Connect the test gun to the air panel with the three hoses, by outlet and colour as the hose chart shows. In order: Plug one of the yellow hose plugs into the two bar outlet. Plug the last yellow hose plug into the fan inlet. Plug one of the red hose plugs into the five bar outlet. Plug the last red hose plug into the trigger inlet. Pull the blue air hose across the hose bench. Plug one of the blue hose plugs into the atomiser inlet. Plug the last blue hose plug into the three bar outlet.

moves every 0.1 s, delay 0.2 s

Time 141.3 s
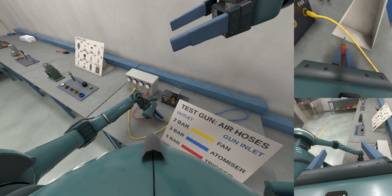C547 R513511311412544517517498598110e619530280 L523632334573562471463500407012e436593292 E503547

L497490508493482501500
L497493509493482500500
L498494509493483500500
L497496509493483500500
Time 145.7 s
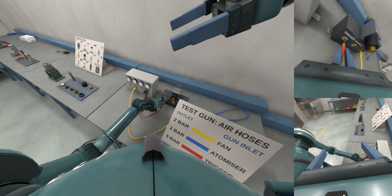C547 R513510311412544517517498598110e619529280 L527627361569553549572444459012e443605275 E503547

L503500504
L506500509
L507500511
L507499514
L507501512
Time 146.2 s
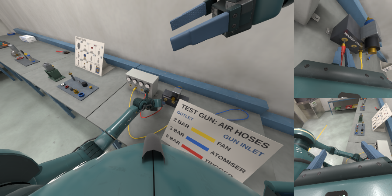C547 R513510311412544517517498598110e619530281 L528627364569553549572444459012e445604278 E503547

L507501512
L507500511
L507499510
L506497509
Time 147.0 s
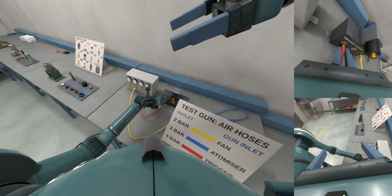C547 R513510311412544517517498598110e619530281 L529627366569555548572444459012e447602280 E503547

L506499509
hold
hold
L502499503
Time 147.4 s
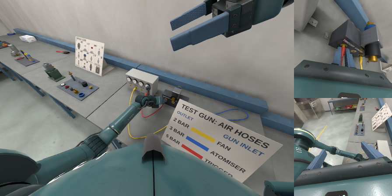C547 R513510311412544517517498598110e619530281 L530627368569554548572444459012e448602282 E503547

L500499500
L500499499
hold
hold
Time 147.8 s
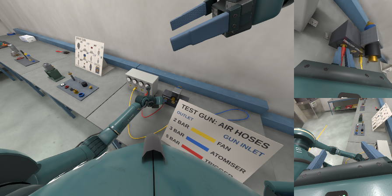C547 R513510311412544516517498598110e618529280 L530627367569554549572444459012e447602280 E503547

L500499499
L499499498
hold
L499499498501500500517
hold
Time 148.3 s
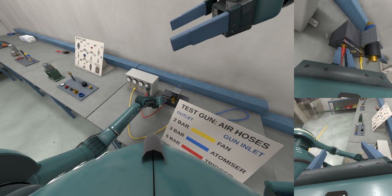C547 R513510311412544516517498598110e618529280 L530627367569553549572444459012e447602280 E503547

hold
hold
hold
hold
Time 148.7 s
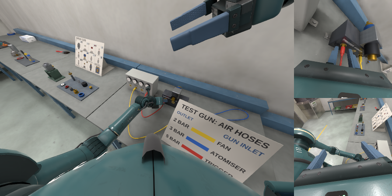C547 R513510311412544517517498598110e619529280 L530627367569553550572445459029e447602280 E503547

hold
R511506504 L492492497
R523513510 L482484495
R534520516 L470482495
R540523521499501499494 L460484497
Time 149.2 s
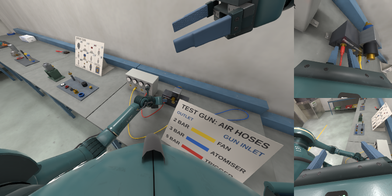C547 R516512312412544517517498598110e620530279 L528625366569553550572445459029e446603279 E503547

R542525526497503498500 L451486499500502501500
R542525527496505497492 L447487501501505503500
R542525528496507496500 L446488502503507505500
R542525529496507496495 L446489502505508506500
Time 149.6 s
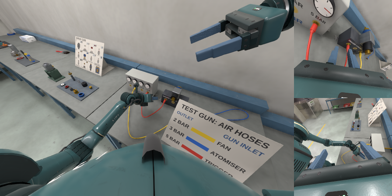C547 R533522321413546518520500598100e625537270 L510618365569554549572446457029e433603277 E503547

R542525529496508496500 L446489502505508506500
R542525529496508497494 L445488502505508506500
R543525529496509497500 L446488502506509506500e466484496
R543525528495509496495 L446488503507509507500e470484495
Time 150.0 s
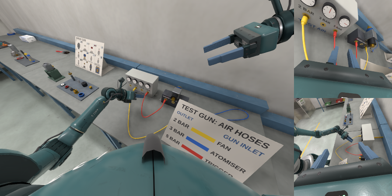C547 R551532333418551525531504595089e628540263 L487613366569556545571455446029e415598277 E503547

R543525527495510496500 L446488503507508507500e472483495
R543526527495510497494 L446486504507508506500e473483496
R544526526496511497500 L446486504507508505500e476483496
R544527525496511497495 L446485504507508505500e479483496
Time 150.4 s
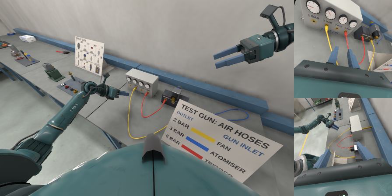C547 R570543345424556532544509589078e629542261 L464607367569559542567469433029e401591275 E503547

R544527523496512497500 L447484503508508506500e481484496
R545528521496512497495 L447485503508507505500
R546528520496513497500 L447485504507507505500
R546529518496514498494 L447484505507506504500
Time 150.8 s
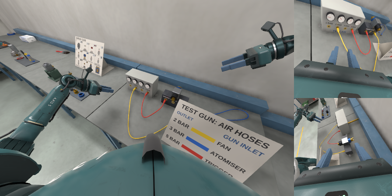C547 R589554355432561540558512580067e629543262 L441600368569559541561482423029e391584273 E503547

R546529516496515498500 L447483505507506504500
R547530514497515498495e500500501 L447483504507505504500
R547530512497515498500 L448483504507505503500
R548531509498516498494 L449484504506504503500
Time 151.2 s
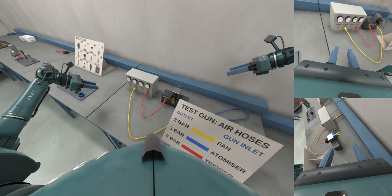C547 R609566362442565549573515566056e628545263 L419593370570559541554494416029e385577274 E503547

R547533505498517497500 L451485504504503502500
R547534502498518497495 L456487503502502501500
R547534499499518497500 L466490503501501501500
R546534496500519497494 L476493502
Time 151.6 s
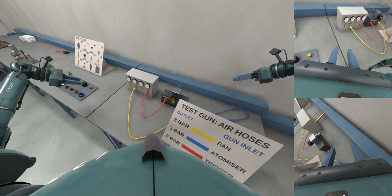C547 R629579365457569559587515546045e628546263 L397586371570558541549502413029e383569278 E503547

R544535492500519497500 L488497501
R542535488500519497495 L496499500
R540536484501519496500
R538537481501519496494
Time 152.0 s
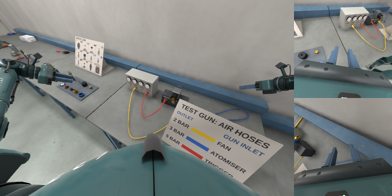C547 R649594362477571567597512521034e629549259 L389584372570558541549503413029e383563283 E503547

R534538477501518496500
R530538475501518495500
R523538474500517495500
R517536476500514496500
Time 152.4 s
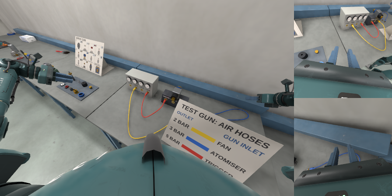C547 R664610353500570571600506494027e630551252 L389584372570558541549503413029e383563283 E503547

R510528482500510497500
R504520488500506498500
R501511494500503499500
R500506496500501499500
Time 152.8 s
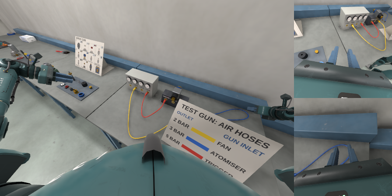C547 R671623345517570570597501476027e631552247 L389584372570558541549503413029e383563283 E503547

hold
hold
hold
hold
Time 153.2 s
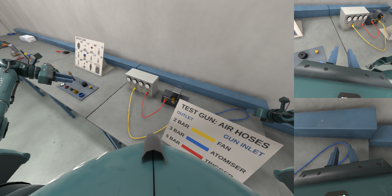C547 R671625343519569569597500474027e631552246 L389584372570558541549503413029e383563283 E503547

hold
R506506504
R512512507
R512519507
R509521505
R504518502
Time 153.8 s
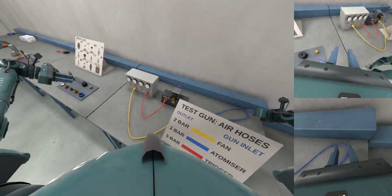C547 R673628345519569569597500474027e630555249 L389584372570558541549503413029e383563283 E503547

R502514501
R501511500
R500510500
R500507500
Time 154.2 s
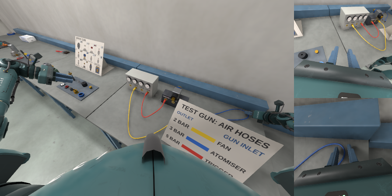C547 R676635346519569569597500474027e626563254 L389584372570558541549503413029e383563283 E503547

R500507500499500501472
hold
L501500501
hold
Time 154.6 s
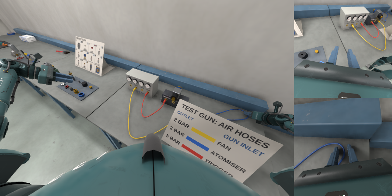C547 R676636346519569570597500474027e626565255 L389584372570558542549503413029e384563283 E503547

hold
hold
R497507500499500501500
hold
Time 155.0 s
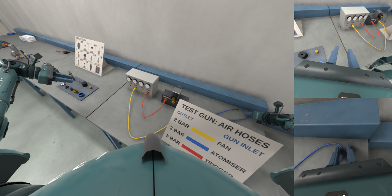C547 R677636346520569570596500473017e626565255 L389584372570558541549503413029e383563283 E503547

hold
R497507501
hold
hold
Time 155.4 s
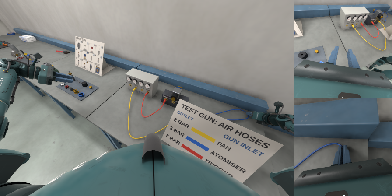C547 R677636346520569570596500473004e626565254 L389584372570558541549503413029e383563283 E503547

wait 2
R497505501
R497496502
R498485502
R500472501
R500466499
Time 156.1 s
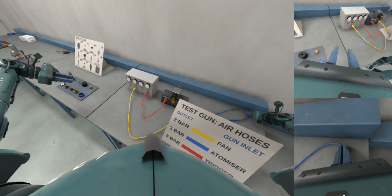C547 R676635346519570569596500474004e626564254 L389584372570558541549503413029e383563283 E503547

R498458500500499499500
R496450501499499498500
R492445500
R489444500500500498500
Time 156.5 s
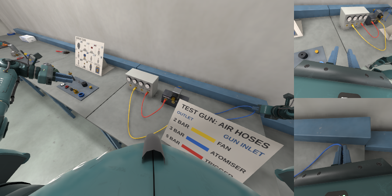C547 R675619346519569569597499474004e630553249 L389584372570558541549503413029e383563283 E503547

R485445501500499498500
R483446501499499498500
R480448501499499497500
R477449500499499497500
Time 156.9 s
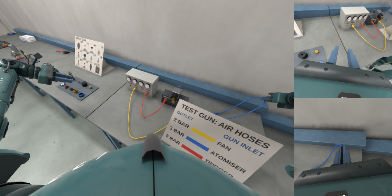C547 R670596346520570569597497475004e634542241 L389584372570558541549503413029e383563283 E503547

R473450500499498497500
R470451500499498497500
R468454501499498496500
R466456501499498496500
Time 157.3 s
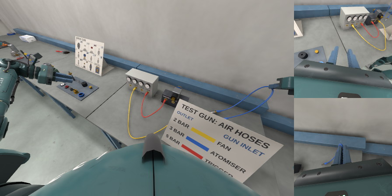C547 R659575346522570568597492477004e634536236 L389584372570558541549503413029e383563283 E503547

R463458501499498497500
R460460501499498497500
R458462501499497496500
R456464501499497496500
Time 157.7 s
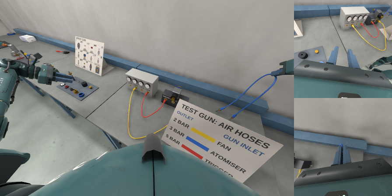C547 R644557346523570567597487480004e634535236 L389584372570558541549503413029e383563283 E503547

R455466501499497496500e498500525
R454469502499496497500e496498530
R452471503500496497500e494498534
R451474503500496497500e491498537
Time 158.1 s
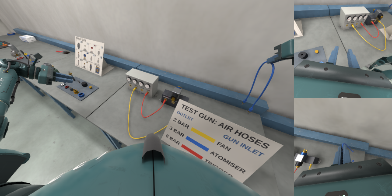C547 R625542346524570567597481485004e633537245 L389584372570558541549503413029e383563283 E503547

R452477504499496497500e489497538
R457481504499495498500e487496534
R467487503500496499500e489496525
R478492502500498499500e492496517
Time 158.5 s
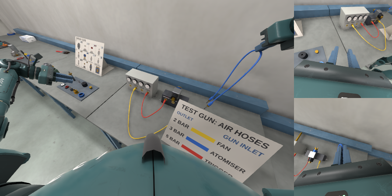C547 R605532348523570568597476491004e630536260 L389584372570558541549503413029e383563283 E503547

R488496501500499499500
R494498501500499500500
hold
hold
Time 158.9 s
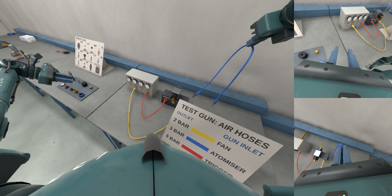C547 R596529349522570568597475494004e626534268 L389584372570558541549503413029e383563283 E503547

hold
hold
hold
hold
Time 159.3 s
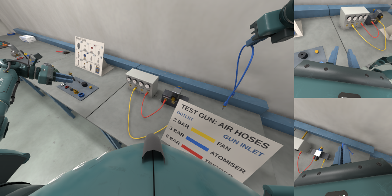C547 R596528349521570568597475495004e626534268 L389584372570558541549503413029e383563283 E503547

hold
hold
hold
hold
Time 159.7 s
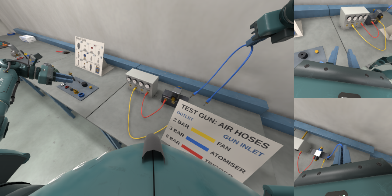C547 R596528349521570568597475495004e626534268 L389584372570558541549503413029e383563283 E503547

hold
hold
hold
hold
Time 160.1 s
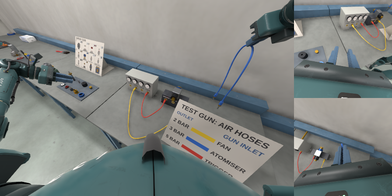C547 R596528349521570568597475495004e626534268 L389584372570558541549503413029e383563283 E503547

hold
hold
hold
hold
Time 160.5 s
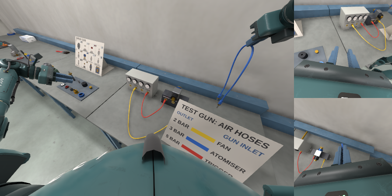C547 R596528349521570568597475495004e626534268 L389584372570558541549503413029e383563283 E503547

hold
hold
hold
hold
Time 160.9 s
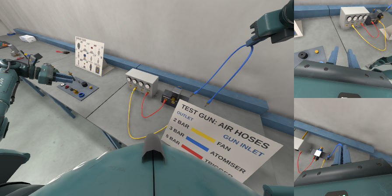C547 R596528349521570568597475495004e626534268 L389584372570558541549503413029e383563283 E503547

hold
hold
hold
hold
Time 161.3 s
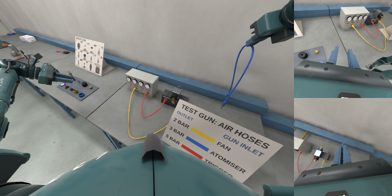C547 R596528349521570568597475495004e626534268 L389584372570558541549503413029e383563283 E503547

hold
hold
hold
hold
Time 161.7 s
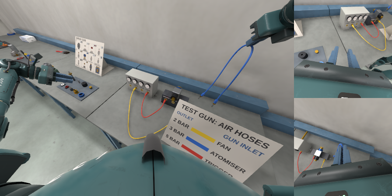C547 R596528349521570568597475495004e626534268 L389584372570558541549503413029e383563283 E503547

hold
hold
R487495499501496500500
R474489499502492501500
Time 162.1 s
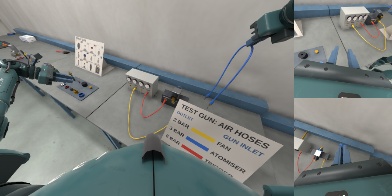C547 R596528349521570568597475495004e626534268 L389584372570558541549503413029e383563283 E503547

R465486501503490501500
R462486504503489501500
R457486506502488502500
R454486507502489502500
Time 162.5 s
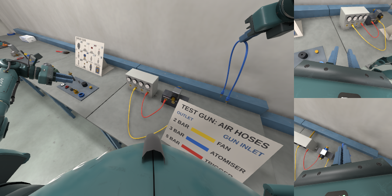C547 R585524350513568573597476505004e624533272 L389584372570558541549503413029e383563283 E503547

R452487507502490502500
R451488507502491503500
R450490506501491503500
R450492505501492503500
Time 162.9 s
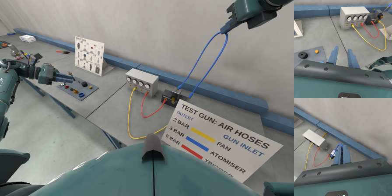C547 R565518353500566575596478519004e617530282 L389584372570558541549503413029e383563283 E503547

R450496502500494504500
R450500499500495505500
R452504493499497505500
R454509488498498505500
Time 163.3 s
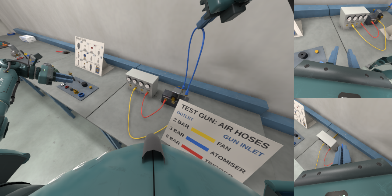C547 R544516355488565575594483529004e606528293 L389584372570558541549503413029e383563283 E503547

R458514482497500505500
R463519478496502506500e482498510
R468522476495503506500e490494505
R473525475495503506500e491496504
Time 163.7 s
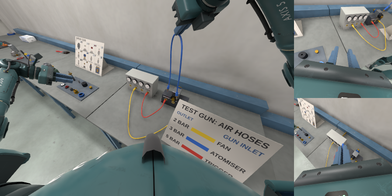C547 R525521349483566573595491531004e596527300 L389584372570558541549503413029e383563283 E503547

R476528476495504506500
R479529478495504506500e490503505
R480531480496504505500e492501504
R481530481496503505500e491505505
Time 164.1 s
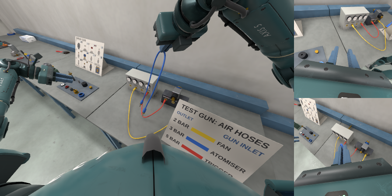C547 R514532339481570569597502525004e591526303 L389584372570558541549503413029e383563283 E503547

R481531484496503505500e486512507
R480531488496503505500e485513507
R476530492497502504500e483514508
R473527496497501504500e478515508
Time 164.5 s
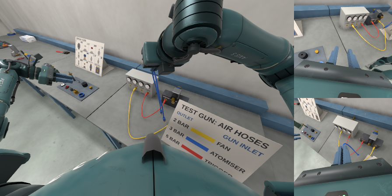C547 R505545332479572566598510520004e587529305 L389585372570558541549503413029e383563283 E503547

R469524501498500503500
R466523505498499503500
R462522509499497503500
R460522511500496502500
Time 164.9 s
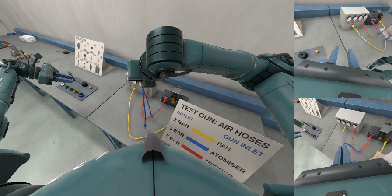C547 R493556332477573564597515518004e578535309 L389584372570558541549503413029e383563283 E503547

R459523512501495502500
R458525512501494501500
R459528512501493501500
R460531512502492500500
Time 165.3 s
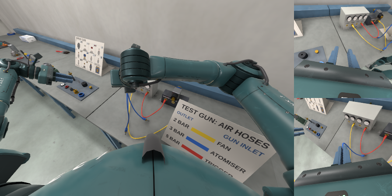C547 R476566337471573562596518523004e566540311 L389584372570558541549503413029e383563283 E503547

R462533511503491500500
R464535510503489500500
R467538509504488499500
R469540508505488499500
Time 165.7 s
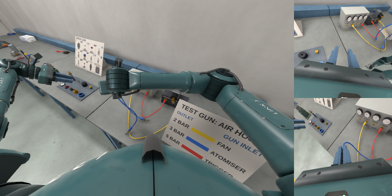C547 R460580342464571561592517535004e554547311 L389584372570558541549503413029e383563283 E503547

R471541507505487499500
R473543507505486499500
R477545507506486499500e487519492
R479546505506485500500e488518492
